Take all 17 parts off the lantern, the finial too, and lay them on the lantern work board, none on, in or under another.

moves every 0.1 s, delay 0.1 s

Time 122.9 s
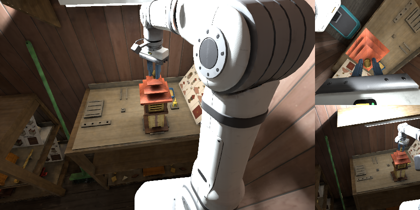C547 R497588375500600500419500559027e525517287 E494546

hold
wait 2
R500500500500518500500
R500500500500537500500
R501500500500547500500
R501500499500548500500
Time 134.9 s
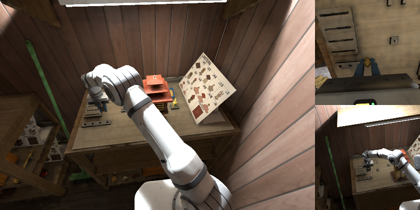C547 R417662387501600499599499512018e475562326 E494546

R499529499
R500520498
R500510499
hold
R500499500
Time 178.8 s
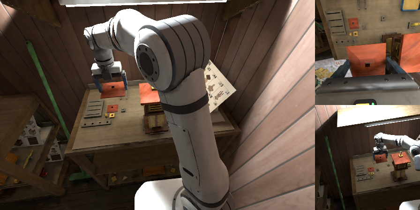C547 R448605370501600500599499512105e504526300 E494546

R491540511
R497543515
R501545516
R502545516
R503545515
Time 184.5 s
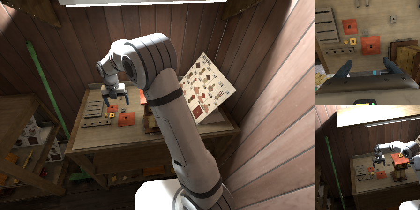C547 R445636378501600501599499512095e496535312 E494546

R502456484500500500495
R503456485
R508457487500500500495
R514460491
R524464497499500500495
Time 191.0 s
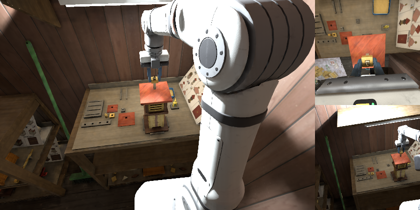C547 R497593374500600500599500514032e525517287 E494546

R501494500
R501494500
R500493500
R500493500
R499493500
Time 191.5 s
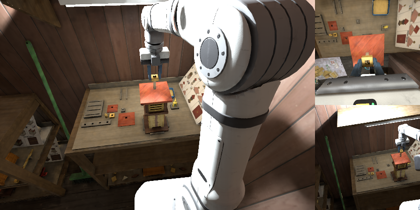C547 R497590374500600500599500514032e525517287 E494546

R499494500
R499493500
R500493500
hold
hold
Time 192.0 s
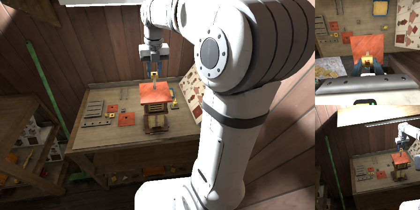C547 R497586374500600500599500514032e525517287 E494546

hold
R496494499
R489488498
R474489496
R461496493
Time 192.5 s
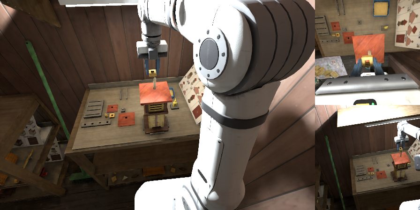C547 R494583374500600500599500514032e525517287 E494546

R455503493
R456509494
R460516496
R461522496
R461526497
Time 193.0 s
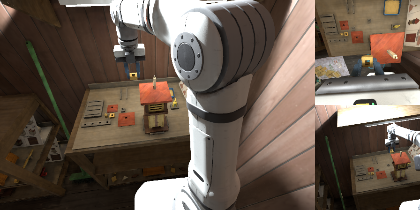C547 R473587371500600500599500514032e518519290 E494546

R461527498
R461527498500501500500
R462527497
R464528499
R468529502
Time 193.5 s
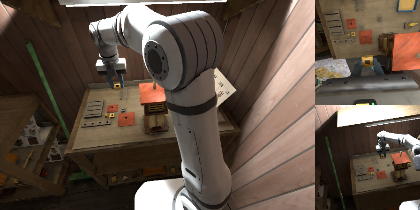C547 R453601370501600500599499513032e508523297 E494546

R474529509
R480529516
R487529524501501501500
R493531530
R497531535
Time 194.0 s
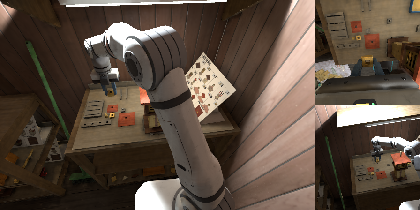C547 R442616378500600500599500512032e498531307 E494546

R500531537
R500531537
R500530536
R500530537
R499531537
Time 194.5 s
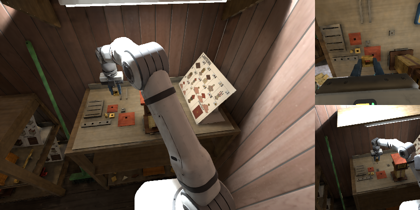C547 R442632396500600500599500512032e492544322 E494546

R499532535
R498532531
R499534525
R500537519
R499540513
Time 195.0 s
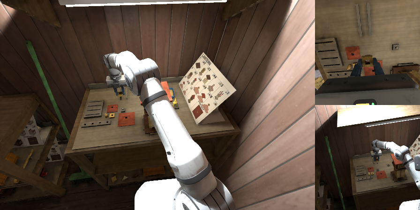C547 R441649412500600500599500512032e488562336 E494546

R499541508
R500540503
R500535500
R500527498
R500519498
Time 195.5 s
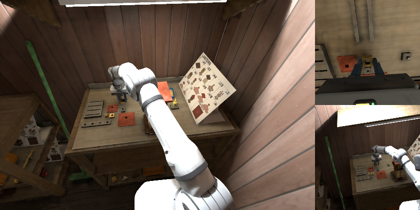C547 R441669415500600500599500512032e486573341 E494546

R500510499
hold
hold
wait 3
R500501500
R501502500
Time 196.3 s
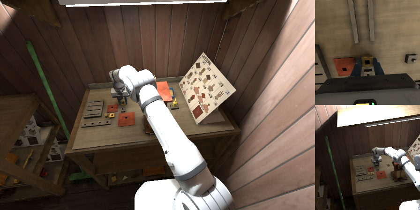C547 R441673415500600501599500512032e485576342 E494546

R500504500
R500504500
R500504500
R500503500
R501503500
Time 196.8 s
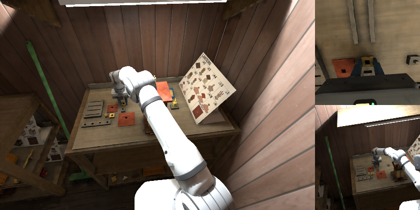C547 R441675415500600500599500512032e485577343 E494546

R500503501
R500500500
hold
hold
hold
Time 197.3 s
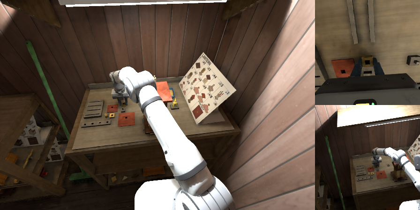C547 R441675415500600501599500512032e485577343 E494546

hold
hold
R500500500500500500514
R500500500500500500507
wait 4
R501489500
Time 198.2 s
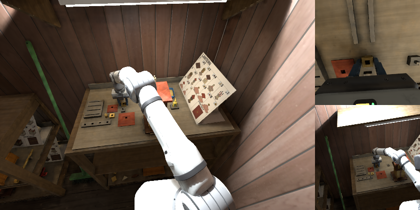C547 R441675415500600500599500512039e485577343 E494546

R501478500
R501465499
R500459498
R500456494
R501458487500500500503
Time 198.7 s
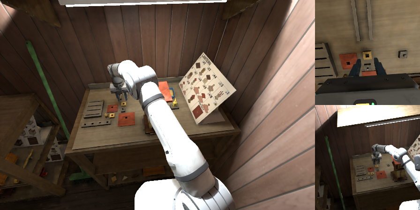C547 R441661415500600501599500512039e486571340 E494546

R502461479
R503464473
R504466469499500500496
R505466468
R505466468
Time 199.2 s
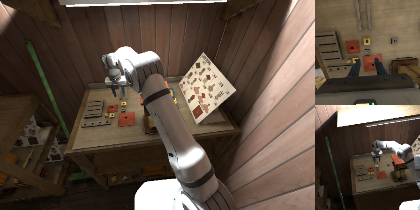C547 R443642402500600500599500512042e490553330 E494546

R504467468500500499496
R503467468
R503466467
R504466467
R505467468
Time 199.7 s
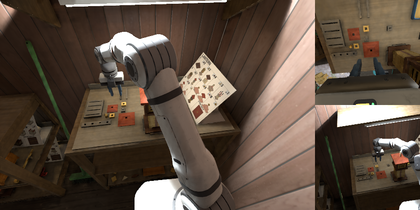C547 R444625386500600501599500512035e495538316 E494546

R505468469
R505468469499500500497
R508469474499500500507
R514470481
R524471491
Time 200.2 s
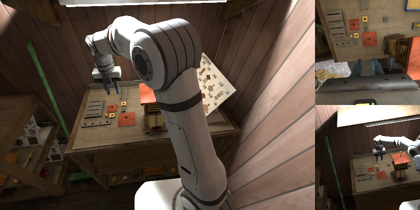C547 R448608371500600500599500512032e503527302 E494546

R532470498
R537470502
R537471503500500500503
R536472503
R535473503500500500496
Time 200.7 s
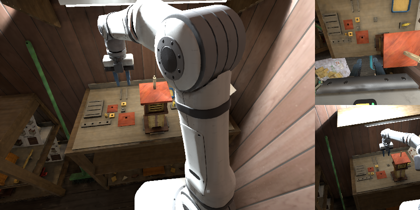C547 R464594370500600500599500512035e513521294 E494546

R536475503
R538479504
R541485506500499499506
R543492507
R541499508500499499500
